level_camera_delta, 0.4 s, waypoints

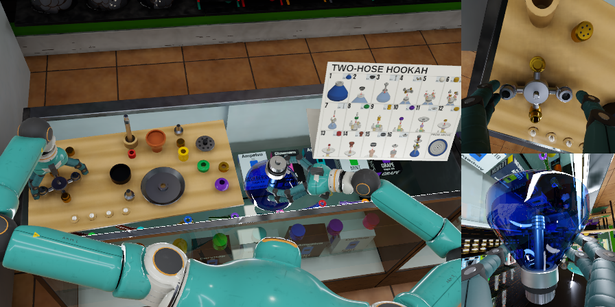R 210 1104 634, -86 42 29, -31 2 -95, 93, tips 0 -53 146, 12 63 147, -12 50 147. L -386 1150 620, 0 100 1, 86 0 51, 122, tips 0 71 146, 12 -69 148, -12 -69 147. Base. Camera 1190, 6 84 54, 100 -7 0

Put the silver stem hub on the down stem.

R499507499499499499485t500519500i500486502m500485500 L500511501500500500476t500486503i500510502m500512502 B500500500
